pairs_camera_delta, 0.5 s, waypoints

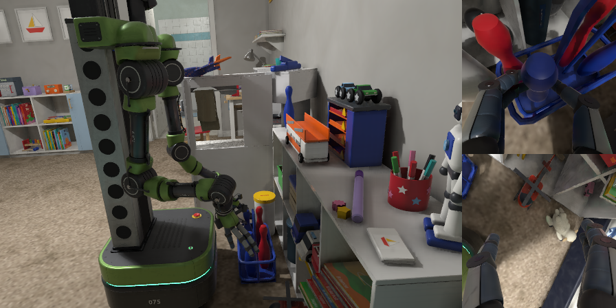R 38 324 1022, 44 89 9, 47 -15 -87, 126, tips 0 -75 146, 12 74 147, -12 74 147. L 83 351 1570, 68 72 -13, -49 32 -81, 26, tips 0 22 145, 12 -21 146, -12 -21 146. Camera 998, -6 -95 -30

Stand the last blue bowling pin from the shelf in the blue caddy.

R: position x=+0 y=+0 z=+0 index index_x=+0 index_y=+0 index_z=+0 | L: position x=+0 y=+0 z=+0 rotation rx=+0.0 ry=+0.0 rz=+0.1 grip=+36 thumb thumb_x=+0 thumb_y=+18 thumb_z=+0 index index_x=+0 index_y=-19 index_z=+0 middle middle_x=+0 middle_y=-19 middle_z=+0
